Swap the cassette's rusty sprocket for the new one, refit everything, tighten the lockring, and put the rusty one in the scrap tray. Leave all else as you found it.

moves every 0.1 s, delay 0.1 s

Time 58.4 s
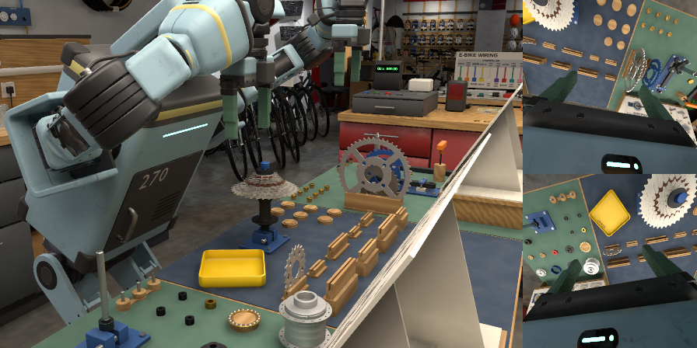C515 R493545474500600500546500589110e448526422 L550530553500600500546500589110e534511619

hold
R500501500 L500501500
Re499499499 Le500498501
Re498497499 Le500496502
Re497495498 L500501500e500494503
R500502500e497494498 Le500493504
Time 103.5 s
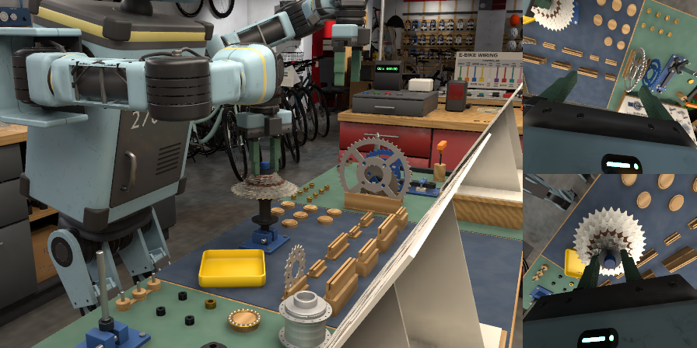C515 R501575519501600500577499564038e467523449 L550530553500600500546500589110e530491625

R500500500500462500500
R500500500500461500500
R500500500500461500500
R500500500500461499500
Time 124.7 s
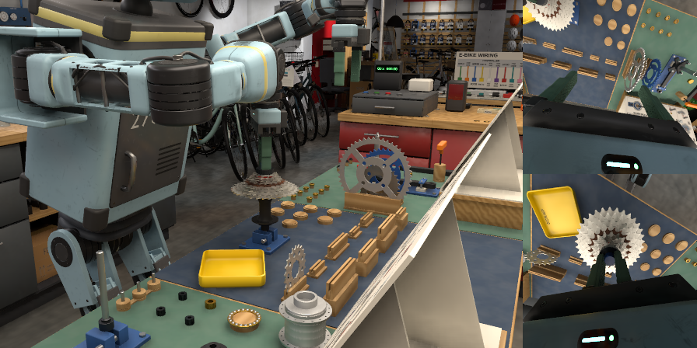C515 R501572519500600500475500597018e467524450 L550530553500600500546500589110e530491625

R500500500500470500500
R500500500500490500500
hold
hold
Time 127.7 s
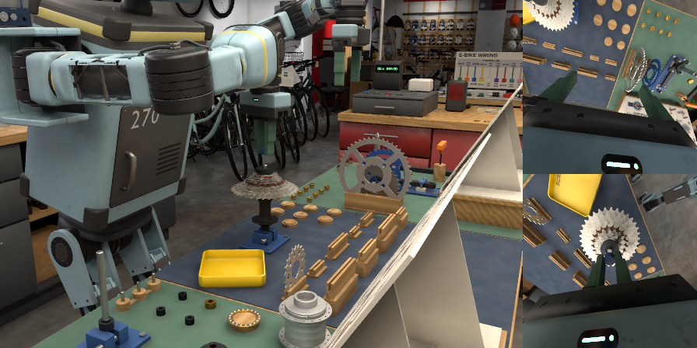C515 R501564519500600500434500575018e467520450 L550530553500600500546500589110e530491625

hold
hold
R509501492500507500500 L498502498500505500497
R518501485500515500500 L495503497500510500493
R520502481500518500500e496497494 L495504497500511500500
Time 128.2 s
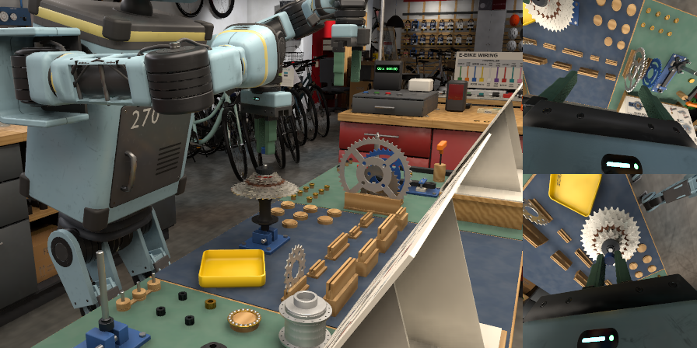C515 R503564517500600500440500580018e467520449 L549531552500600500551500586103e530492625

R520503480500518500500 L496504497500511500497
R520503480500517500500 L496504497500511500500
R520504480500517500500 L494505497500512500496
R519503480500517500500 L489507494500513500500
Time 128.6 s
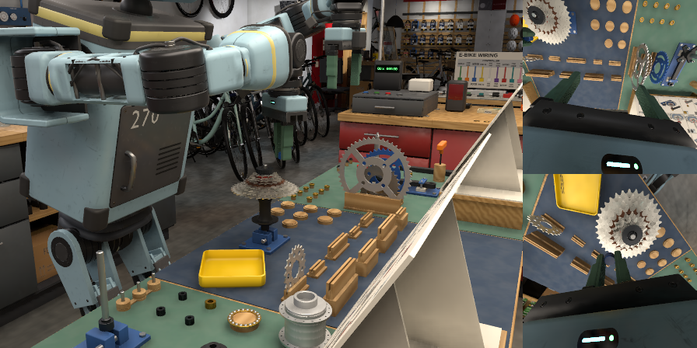C515 R511565509500600500461500592018e465519447 L547532551500600500563500578100e530493625

R519503481500517500500 L485509490500514500496
R520503481500518500500 L483511487500515500500
R520505481500517499500 L483510486500515500495
R518511483500516499500 L483510487500515500500
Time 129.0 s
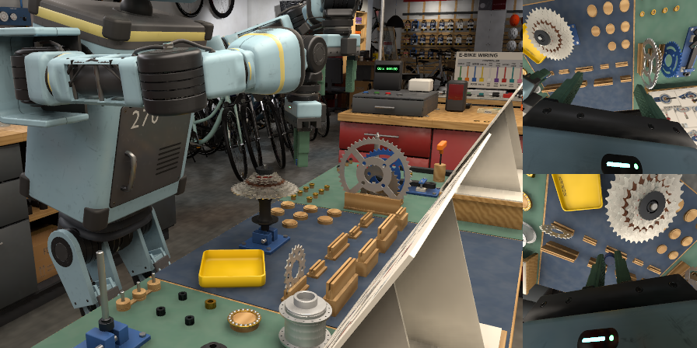C515 R521567499499600501490499600018e465520447 L540537546500600500580500560087e532495621

R515517484500516500500 L482511488500515500496e502500491
R513519485500515500500 L482511489500515500500
R513519485499515500500 L481509488500515501496
R514519485499515499500 L481509488500515501500
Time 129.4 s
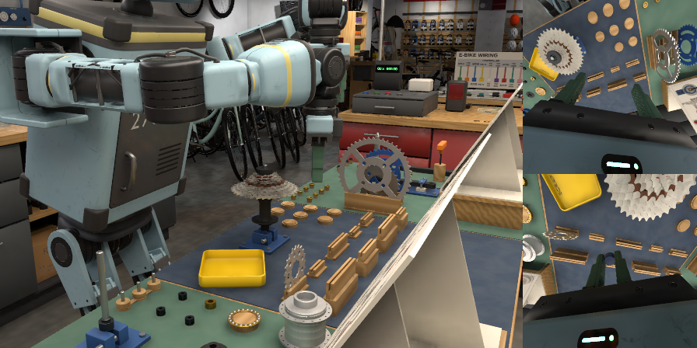C515 R527573493499600501511499599018e465524447 L533541542501600500591499542083e532495618

R515521485500515499500 L482510488500514500496
R515520484500515500500 L482511488499515500500
R514519485500514500500 L482511487499515500495
R511521489500510499500 L481514485500516500500
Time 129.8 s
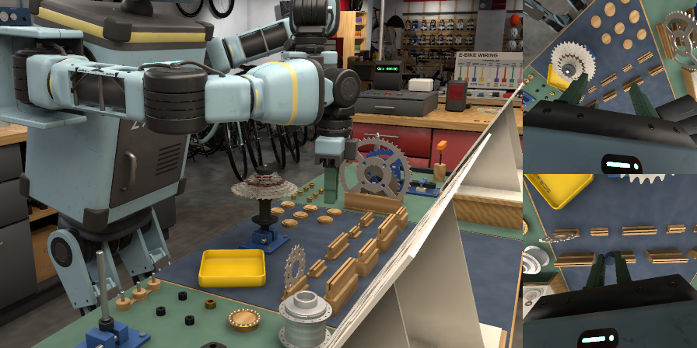C515 R533582486499600500534500594018e466528448 L525545536500600500598500520075e534497613

R507525493500506500500 L479517482500516500495e502503479
R505528494500503500500 L478517482500516500500
R505528494500503499500 L478515483500517500495
R503524497 L477515484500517500500
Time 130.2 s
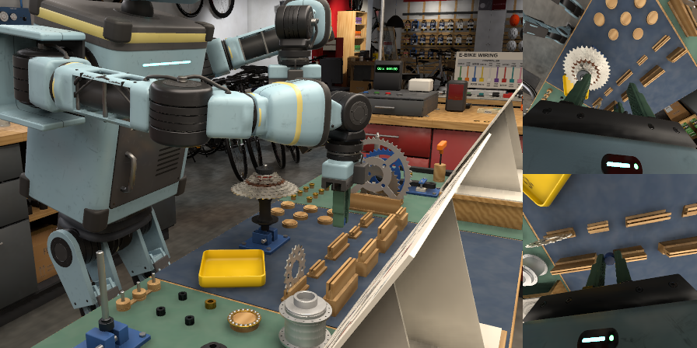C515 R537595481500600501545500589018e467535451 L514553528500600500600500492060e535499601

R501522500 L477517485500517500495
R500520501 L477517485500517500500
R500519501 L478517485500516501500
R499518500 L486514489500512501500
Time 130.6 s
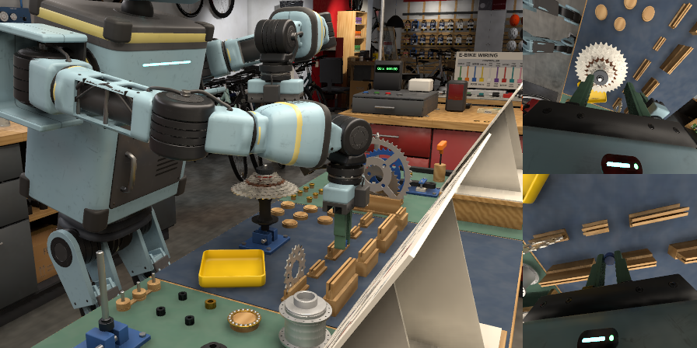C515 R538603481500600501546499589018e467538452 L505559522501600500595500469055e535502593

R499518500 L494511495499507500495
R499519500 L497510498499505500500e499503497
R500517501 L497511499500505500500
R500510500 L499507498500503500500
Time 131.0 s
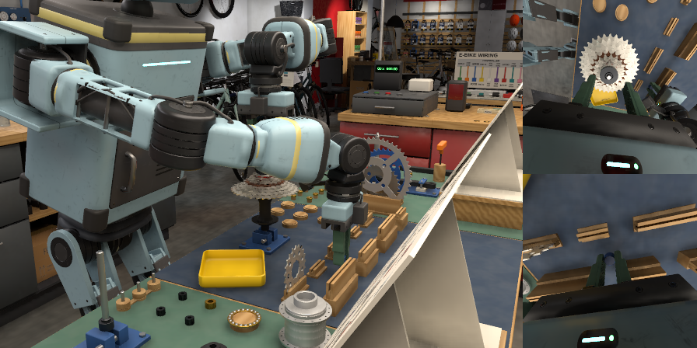C515 R537612481500600501546499589018e466542454 L501565519500600500590500456050e534505588

L499503499
hold
hold
hold
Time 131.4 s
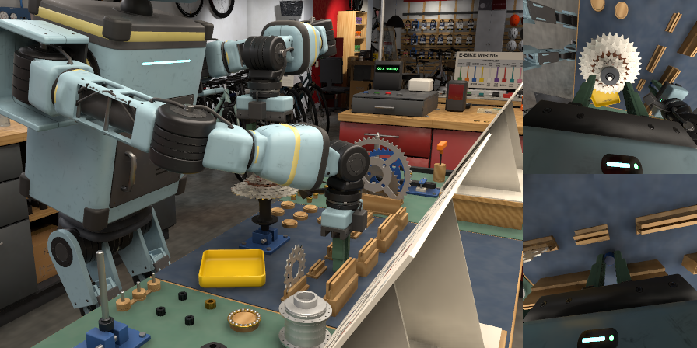C515 R537614481501600501546499589018e466543454 L500567518500600500589500454050e534506588

R500502500
R500503500
R500503500
R500503499
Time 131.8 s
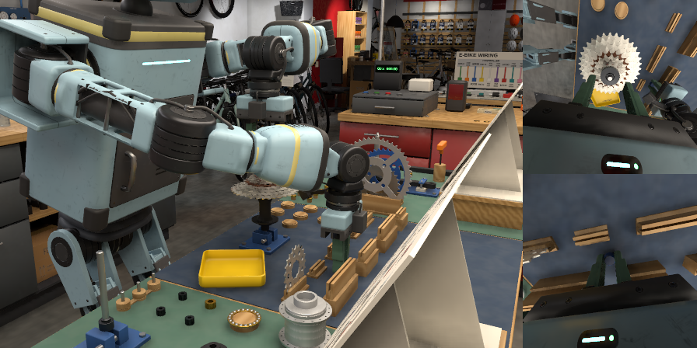C515 R537615481500600501546499589018e466544455 L500567518500600500589500454050e534506588

R500503499
hold
R500501500
hold
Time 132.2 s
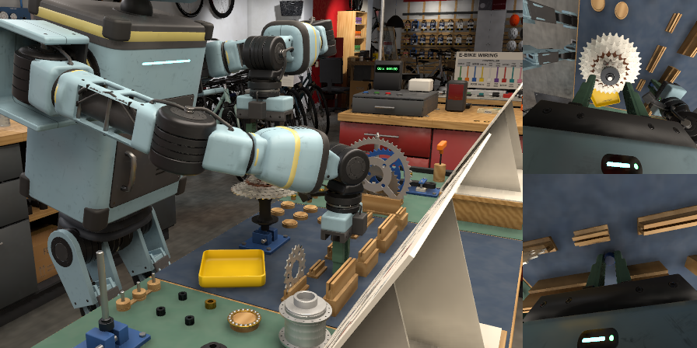C515 R537616481500600501546499589018e466544455 L500567518500600500589500454050e534506588

R499502500
R500502500
R500502500
hold
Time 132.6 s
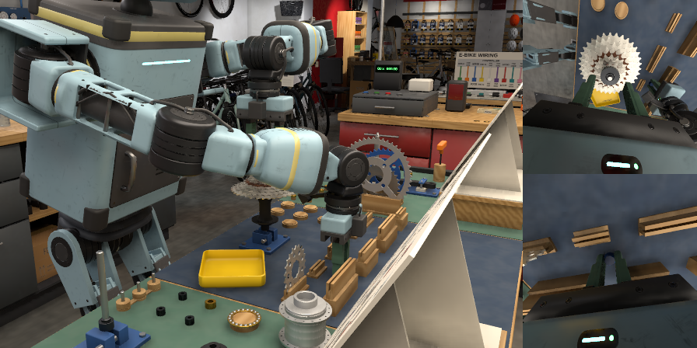C515 R537617481500600501546499589018e466545455 L501567518500600500589500454050e534506588

hold
R499501500
R499502500
R499503500
R500500500
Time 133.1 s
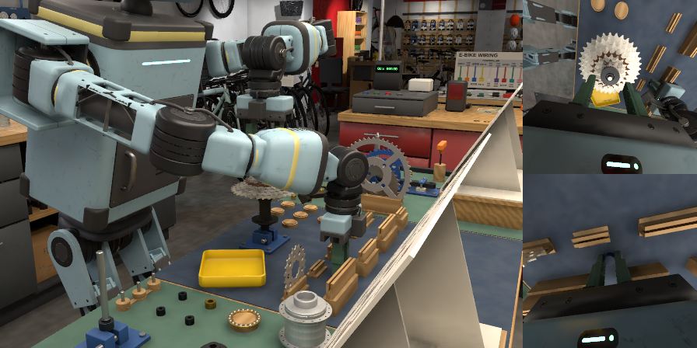C515 R537617481501600500546499589018e466545455 L500567518500600500589500454050e534506588

hold
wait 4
R500500500500500500516
hold
hold
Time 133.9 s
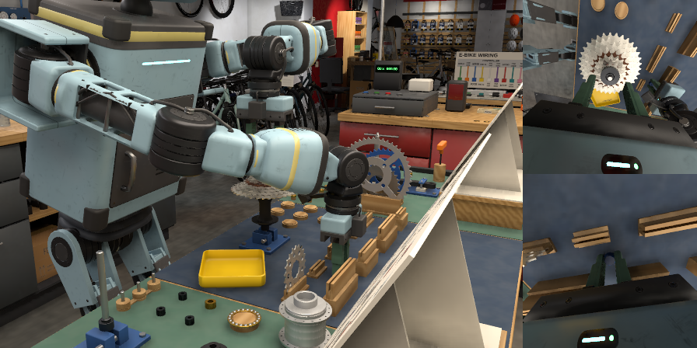C515 R537617481500600501546499589025e466545455 L500567518500600500589500454050e534506588

hold
hold
hold
R499496500
R499491500
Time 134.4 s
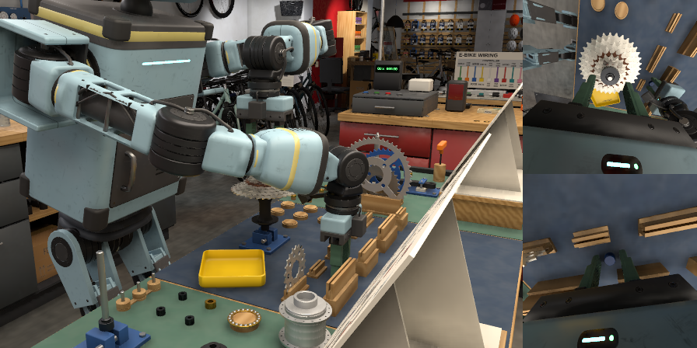C515 R537617481500600501546499589034e466545455 L501567518500600500589500454050e534506588

R500487500499500501500
R500487500
R501482500
R500474499
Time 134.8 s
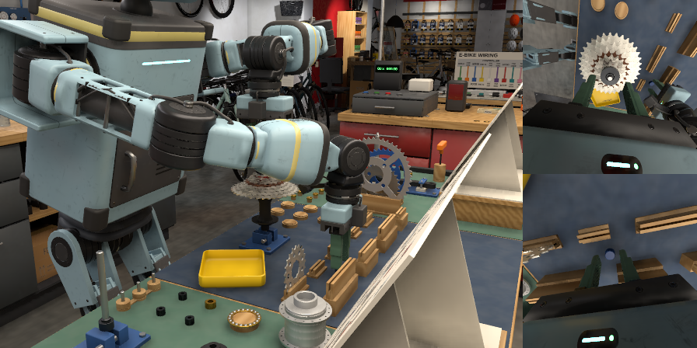C515 R537611481500600500546501589034e466542454 L501567518500600500589500454050e534506588

R500469499 L500501500500500500503
R500470500 L500504501
R499471501 L500507501500500500495
R498471500 L500508501
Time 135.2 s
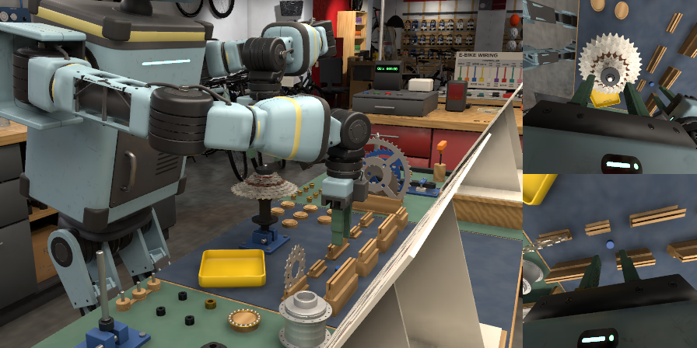C515 R537598481500600500546500589034e466536451 L500568519500600500589500454051e534506588

R494471497500500500503 L500507501
R486473491 L501507500
R481475488500500500503 L500506499
R479476489 L499506499
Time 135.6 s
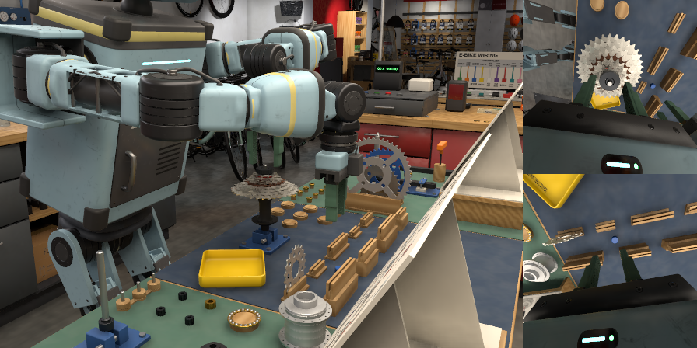C515 R531584478500600499546500589040e462528444 L501571519500600500589500454048e535509588

R479475490 L500505500500500500503
R479474490 L500504500
R480474490500500501505 L500503500500500500495
R480474489 L500503499
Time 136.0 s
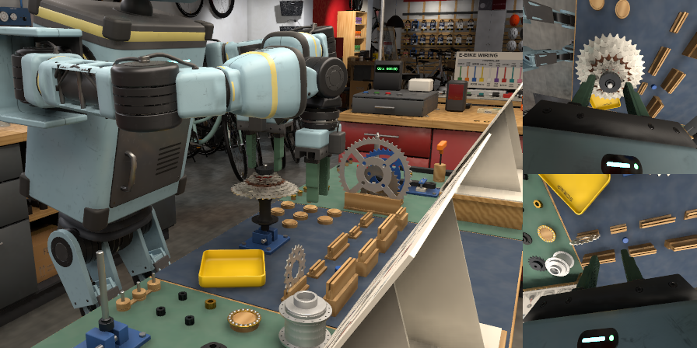C515 R522573473500600499546501589045e455523435 L501573519500600500589500454050e535510588

R480477490500500500503 L500503499
R478482492 L500502500
R478485495501500501503 L500501500
R477486496 L500502500
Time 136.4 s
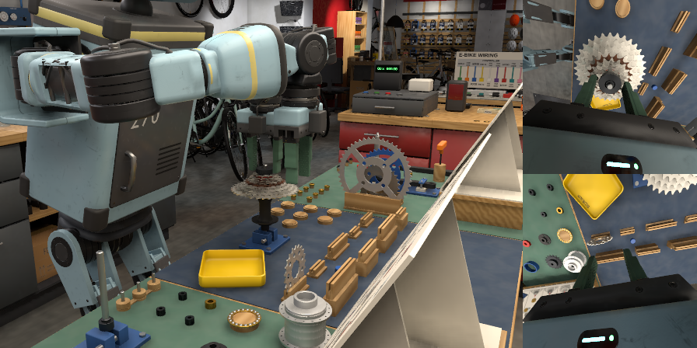C515 R514565470500600500546500589051e450520430 L501574518500600500589500454046e535510587

R477486496 L500502499
R478485496
R479484496500500500505
R479485495
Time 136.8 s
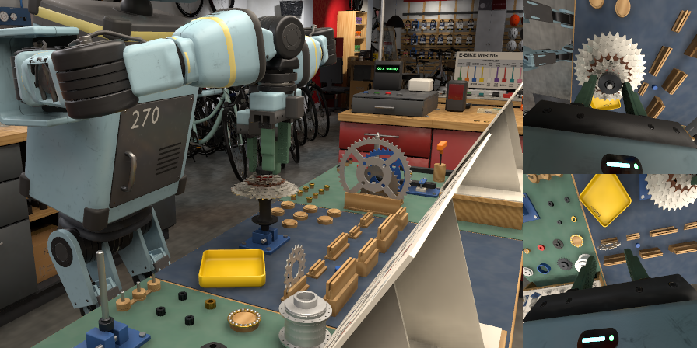C515 R503557468500600500546500589056e441517424 L500575518500600500589500454046e535511587

R484488496
hold
R499499500
hold
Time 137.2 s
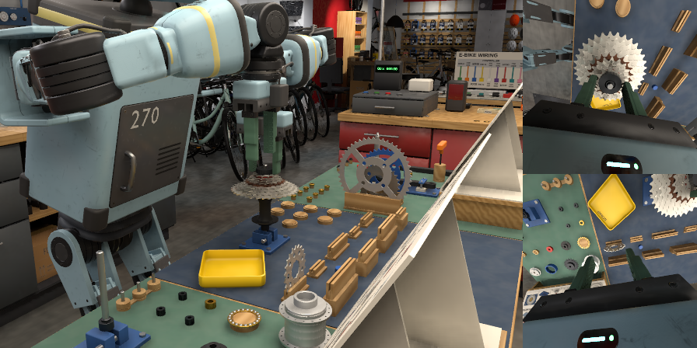C515 R498554467500600500546500589056e438515422 L500575518500600500589500454046e535511587

hold
L500500501
L500501502
hold
hold
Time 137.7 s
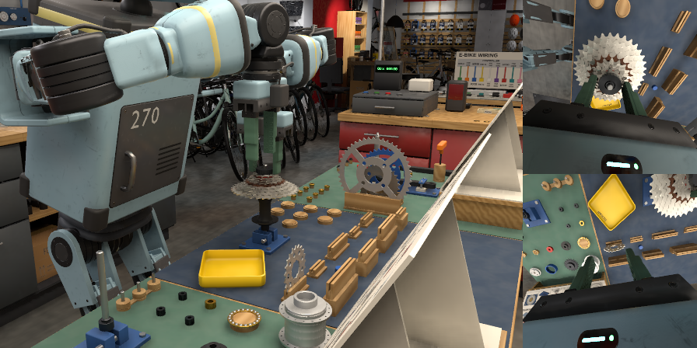C515 R498554467500600500546500589056e438515422 L501575519500600500589500454046e535511587

L500500500500500500460
L500500500500500500460
L500500500500500500460
L499500500500500500490
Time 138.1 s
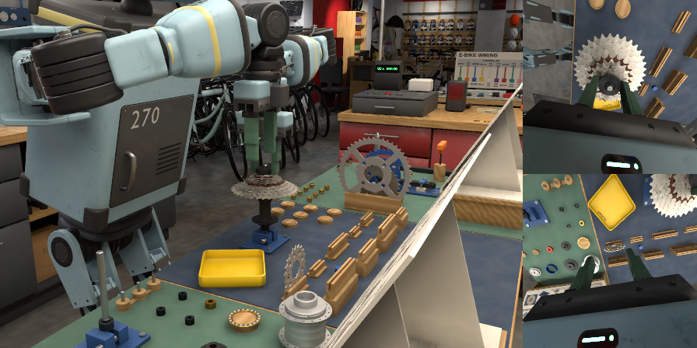C515 R498554467500600500546500589056e438515422 L501575519500600500589500454038e535511587

L499500500500500500490
L500500500500500500490
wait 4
L499500500500490500500
L499500500500479500500
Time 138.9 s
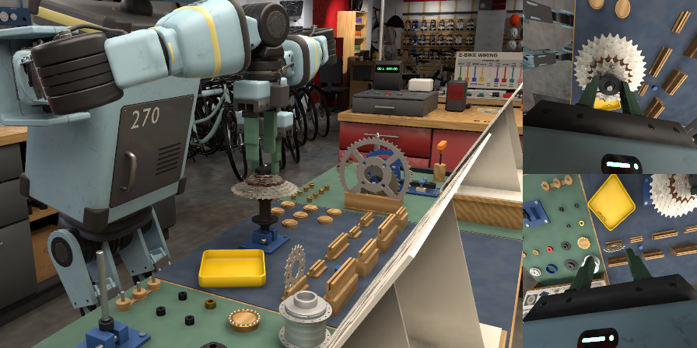C515 R498554467500600500546500589056e438515422 L501575519500600500590500456037e535511587

L499500500500468500500e499495500
L500500500500459500500
L500500500500456500500
R500501500 L500501500500455500500
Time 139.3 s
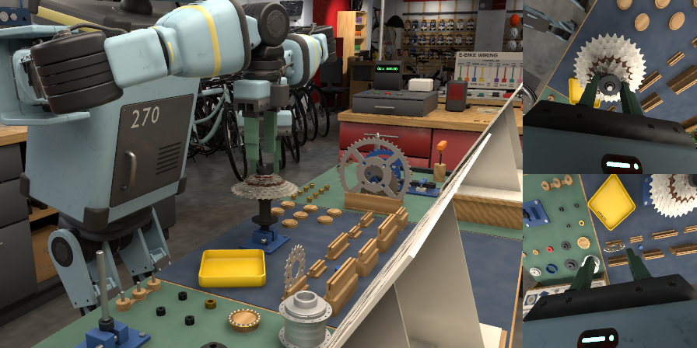C515 R498554467500600500546500589056e438515422 L501575519500600500599500516037e535509587

L500501500500454500500e499495499
L500501500500454500500
L500501500500454500500
L500501500500455500500e499495499
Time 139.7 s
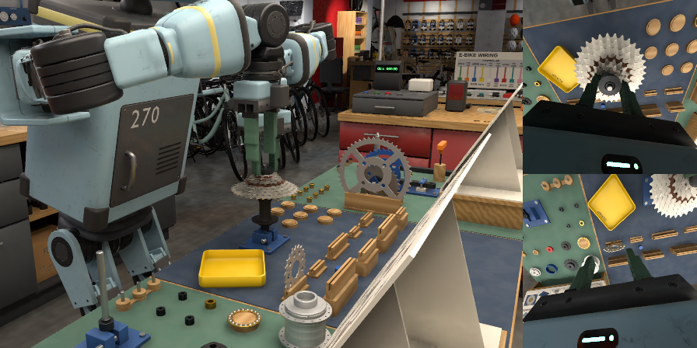C515 R498554467500600500546500589056e438515422 L501575519500600500565500576037e534508587

L500501500500455500500
L500501501500458500500
L500501501500474500500
L500501501500491500500
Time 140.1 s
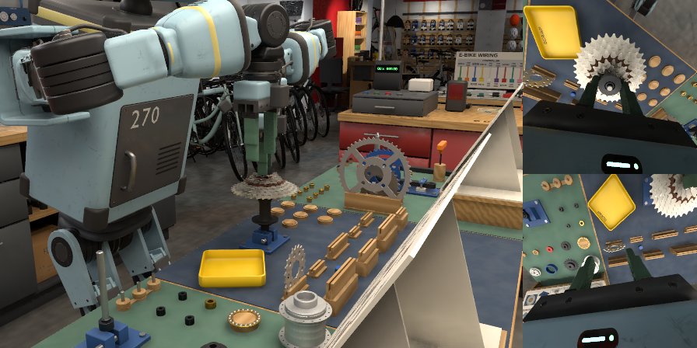C515 R498554467500600500546500589056e438515422 L501575519500600500514500599037e534506587

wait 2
L500500501500500500500
hold
L500498501
L500497501
L500500500
L500500501
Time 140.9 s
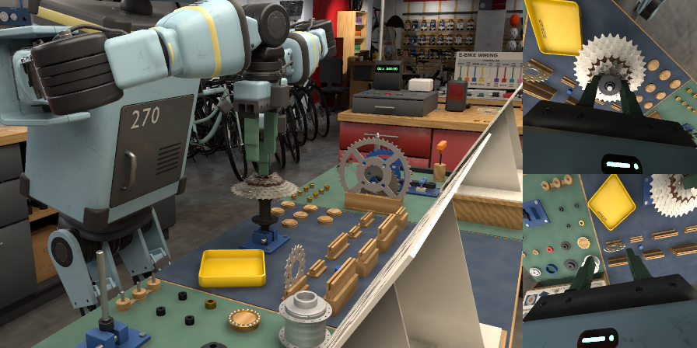C515 R499554467500600500546500589056e438515422 L501575519500600500513500599037e534506587

hold
hold
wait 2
L500500501500496500500
L500500501500477500500
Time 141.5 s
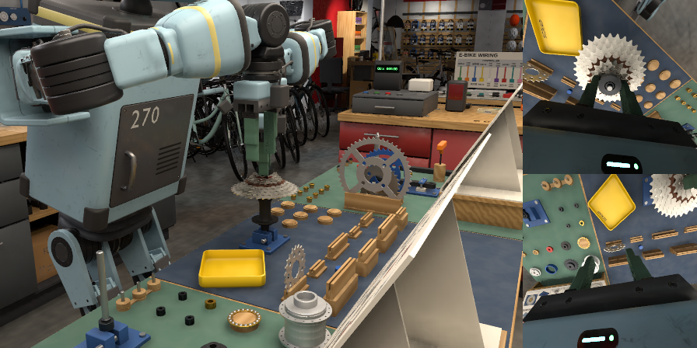C515 R498554467500600500546500589056e438515422 L501575519500600500513500599037e534506587

L500499501500457500500
L500499501500447500500e498493499
L500499501500449500500
L500500501500468500500
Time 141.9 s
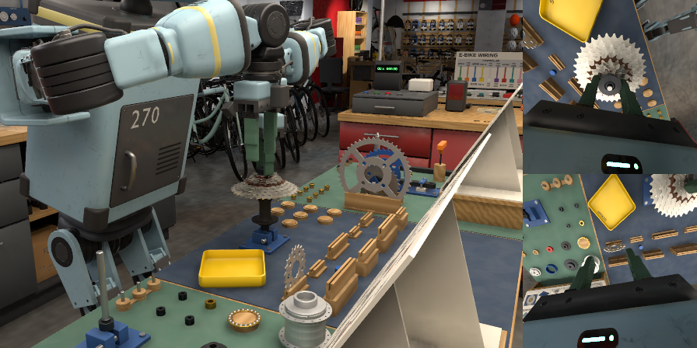C515 R498554467500600500546500589056e438515422 L501575519500600500450500587037e534504587

L500500501500489500500
hold
hold
L500500501500500500514
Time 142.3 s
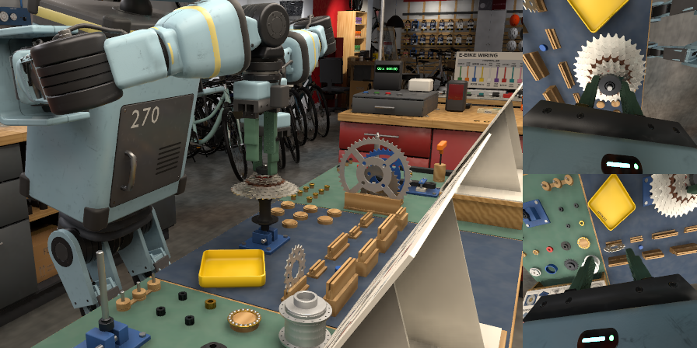C515 R498554467500600500546500589056e438515422 L501575519500600500435500576037e533504587

L500500501500500500508
hold
hold
L500500499500512500500
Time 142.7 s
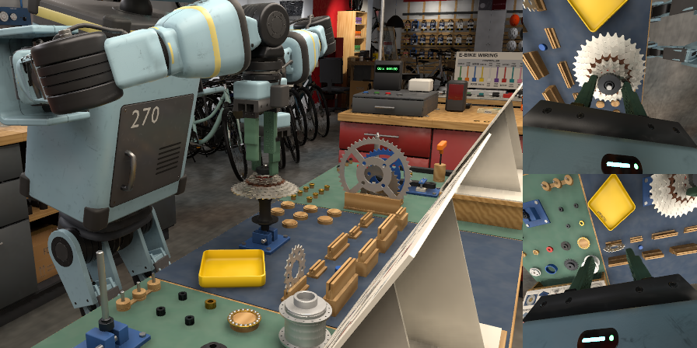C515 R498554467500600500546500589056e438515422 L501575519500600500435500576045e533504587

L500500499500534500500
L501500500500548500500e501503500
L501499500500551500500
L500499500500552500500
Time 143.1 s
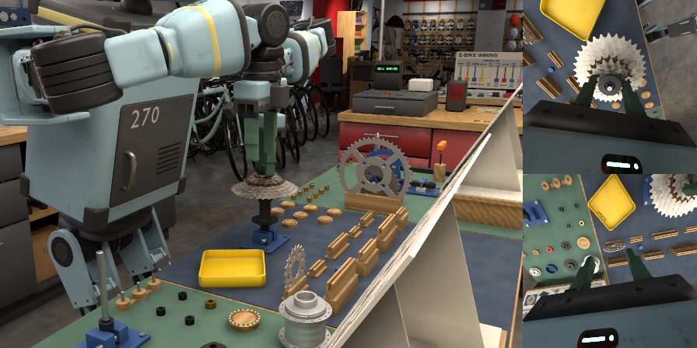C515 R499554467500600500546500589056e438515422 L501575519500600500473500596045e534505587

L500500500500553500500e501504501
L500501500500552500500
L500500500500552500500
L500500500500553500500e500504500
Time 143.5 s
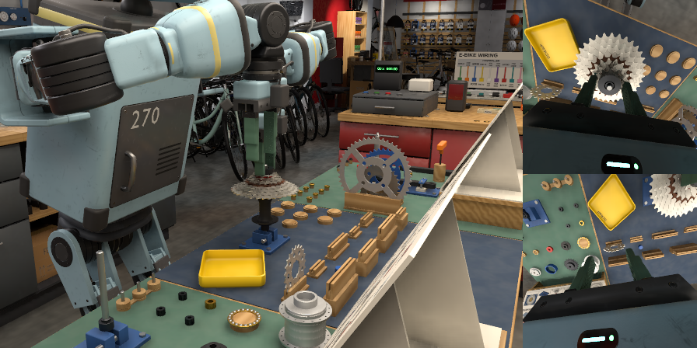C515 R498554467500600500546500589056e438515422 L501575519500600500558500581045e535508587

L500501501500553500500
L500501501500552500500
L499500500500552500500e501503499
L499499499500552500500
